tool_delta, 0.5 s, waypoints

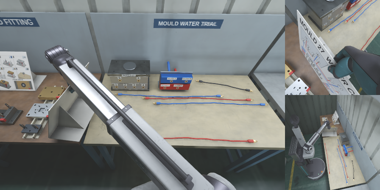R -399 555 555, -60 80 0, 79 59 18, 0, tips 17 43 121, 20 57 121, 4 52 123, -12 46 117, -27 53 107. Base. Camera 822, 0 75 66, 100 0 0

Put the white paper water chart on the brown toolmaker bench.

R506507536498500500500t497538474i499478490m501484490r501496499l500500500 B500500500
